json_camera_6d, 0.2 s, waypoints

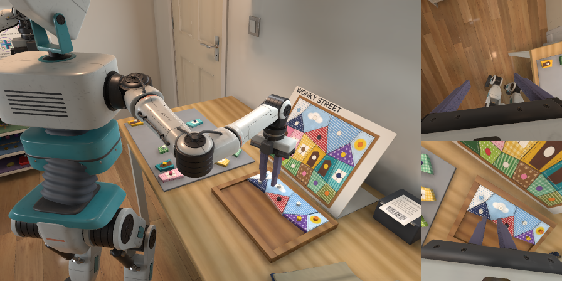R 189 127 955, 1 86 51, 77 32 -55, 30. L -686 -252 1202, 0 85 52, 93 -19 32, 128. Base. Camera 1451, 0 -86 -52
{"right": {"position": [0.189, 0.127, 0.955], "rotation": [0.638, -0.400, 0.658, 0.770, 0.322, -0.550], "gripper": 0.030}, "left": {"position": [-0.686, -0.252, 1.202], "rotation": [-0.368, -0.484, 0.794, 0.930, -0.189, 0.316], "gripper": 0.128}, "base": [0.000, 0.000, 0.000]}

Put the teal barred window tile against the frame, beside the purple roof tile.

{"right": {"position": [0.163, 0.100, 0.997], "rotation": [0.531, -0.437, 0.726, 0.847, 0.275, -0.454], "gripper": 0.030}, "left": {"position": [-0.686, -0.252, 1.202], "rotation": [-0.368, -0.484, 0.794, 0.930, -0.189, 0.316], "gripper": 0.128}, "base": [0.000, 0.000, 0.000]}
